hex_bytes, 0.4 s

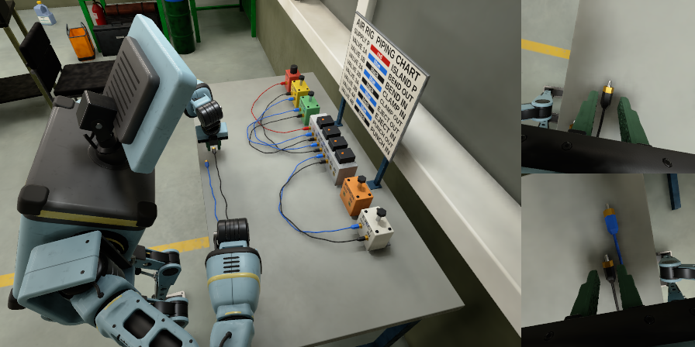R -48 830 332, 6 97 -25, -97 0 -23, 25. L -181 828 899, -6 97 26, 98 0 22, 28. Base. Camera 861, 0 74 67, 100 0 0

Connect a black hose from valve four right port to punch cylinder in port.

7CF7C58AF7F98037FFC247D27F58BE8128037E6BE3800800800
